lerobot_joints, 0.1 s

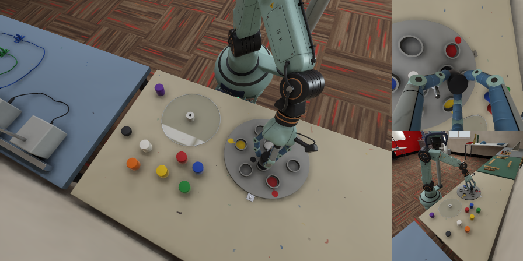R joints -42 1 107 -34 42 111, 441 280 87, 46 9 -88, 59 -77 23, 34, tips 0 -25 146, 19 12 145, -24 14 146. Torso joints 57. Base. Camera 692 204 703, -34 -25 -91, -49 87 -6
{"j1.pos": -42.4, "j2.pos": 0.6, "j3.pos": 106.9, "j4.pos": -34.4, "j5.pos": 42.0, "j6.pos": 110.8, "grip.pos": 24, "thumb_x.pos": 0.0, "thumb_y.pos": -24.8, "thumb_z.pos": 146.1, "index_x.pos": 19.5, "index_y.pos": 11.7, "index_z.pos": 145.1, "middle_x.pos": -23.6, "middle_y.pos": 13.5, "middle_z.pos": 146.4, "t1.pos": 57.2, "forward.pos": 0.0, "left.pos": 0.0, "turn_left.pos": 0.0}

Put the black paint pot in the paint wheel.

{"j1.pos": -42.0, "j2.pos": 1.5, "j3.pos": 108.7, "j4.pos": -35.8, "j5.pos": 39.1, "j6.pos": 112.7, "grip.pos": 13, "thumb_x.pos": 0.0, "thumb_y.pos": -11.9, "thumb_z.pos": 141.0, "index_x.pos": 9.2, "index_y.pos": 5.0, "index_z.pos": 140.8, "middle_x.pos": -7.6, "middle_y.pos": 1.8, "middle_z.pos": 139.1, "t1.pos": 57.3, "forward.pos": 0.1, "left.pos": 0.0, "turn_left.pos": 0.0}
